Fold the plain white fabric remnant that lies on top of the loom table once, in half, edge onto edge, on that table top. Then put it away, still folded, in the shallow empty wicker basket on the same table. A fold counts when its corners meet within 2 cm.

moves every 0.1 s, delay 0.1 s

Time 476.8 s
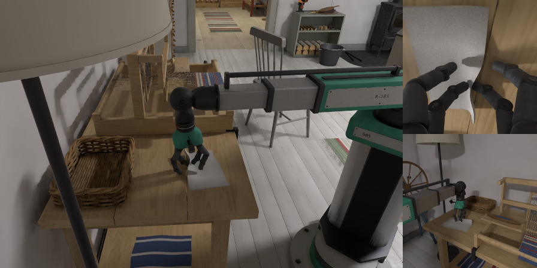C532 R493654443510599503403510477051t518474648i518541646m482510647r482490647e511593445

Rt500507500i500497501
Rt500507500i500497501
Rt500507499i500497501
Rt500508499i500497501
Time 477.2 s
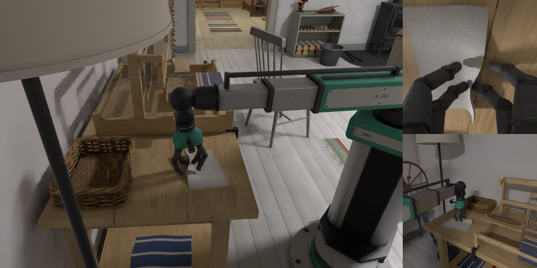C532 R493654443510599503403510477041t518481648i518538648m482510647r482490647e511593445

Rt500508499i500497501
Rt500506499i500496501
Ri500496501
Ri500495500
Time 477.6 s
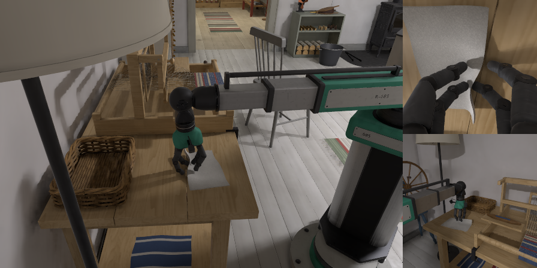C532 R493654443510599503403510477029t518490647i518535649m482510647r482490647e511593445

Ri500495500
Ri500495500
Ri500495500
Ri500495500
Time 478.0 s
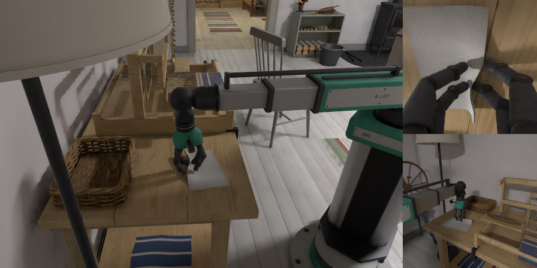C532 R493654443510599503403510477023t518490647i518529649m482510647r482490647e511593445

Ri500495500
Ri500495500
Ri500495500
Ri500495499
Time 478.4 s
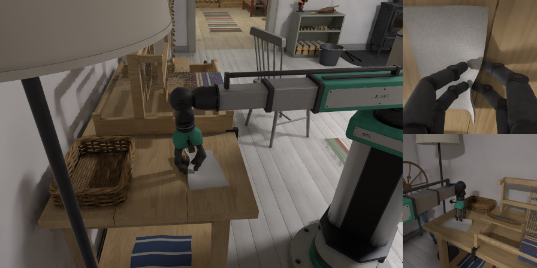C532 R493654443510599503403510477017t518490647i518523649m482510647r482490647e511593445

Ri500494499
Ri500495499
Ri500495499
Ri500495499
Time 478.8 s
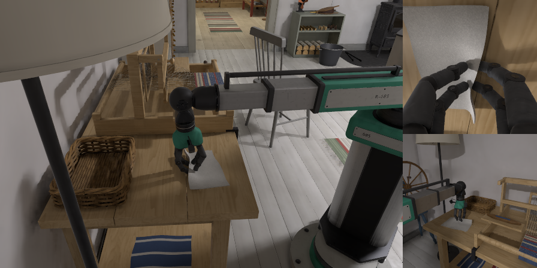C532 R493654443510599503403510477012t518490647i518518648m482510647r482490647e511593445

Ri500495499
Ri500496500
Ri500496500
Ri500496499
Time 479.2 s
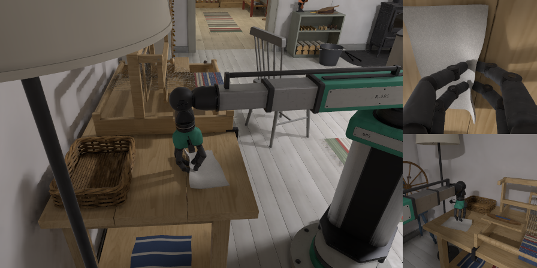C532 R493654443510599503403510477006t518490647i518513647m482510647r482490647e511593445

Ri500496499
hold
hold
hold
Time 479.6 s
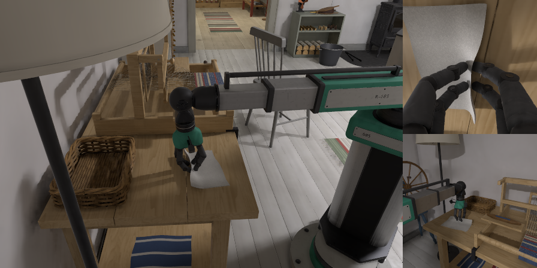C532 R493654443510599503403510477003t518490647i518509647m482510647r482490647e511593445

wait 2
Rt500504500i500496500m500496500r500504500
Rt500505500i500495500m500495500r500505500
Rt500505500i500495500m500495500r500505500
Rt500506499i500493499m500494499r500506499
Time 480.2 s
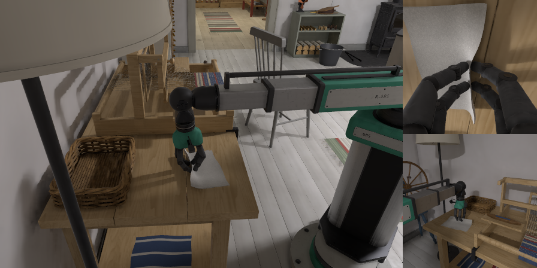C532 R493654443510599503403510477000t518492648i518508648m482508647r482492648e511593445

Rm500493499r500507499
Rt500503499i500497499m500492499r500508499
Rt500507497i500491496m500492497r500508497
Rt500512495i500484493m500486493r500515493
Rt500516492i500478489m500479488r500521488
Rt500517492r500522489
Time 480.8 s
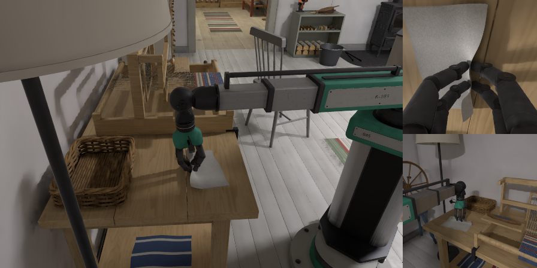C532 R493654443510599503403510477000t518492648i518507648m482508649r482492649e511593445

Ri500478489r500521489
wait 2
R500496500e500496500
R500488500e500488500
R500480500e500481500
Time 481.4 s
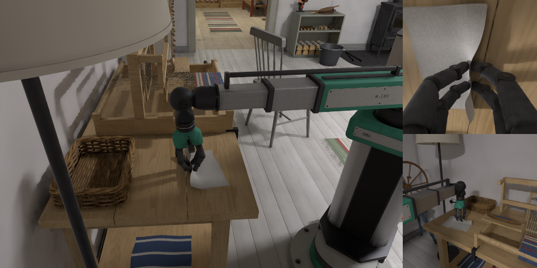C532 R493653443510599503403510477000t518492648i518507648m482507648r482493648e511592445

R500476500e499478500
R500475500e499478500
R500478500e500478500
R500484500e500484500
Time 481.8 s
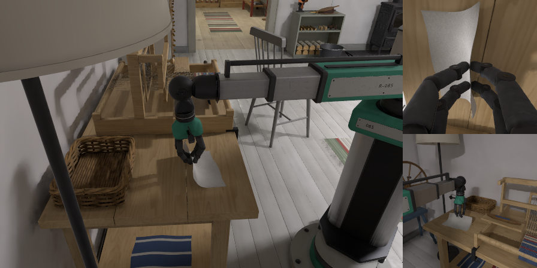C532 R493644443510599503403510477000t518492648i518507648m482507648r482493648e511583445

hold
hold
hold
hold
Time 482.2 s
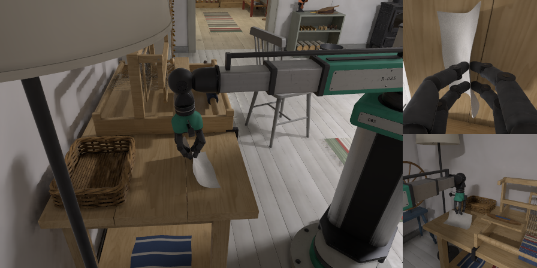C532 R493640443510599503403510477000t518492648i518507648m482507648r482493648e511579445

hold
hold
hold
hold
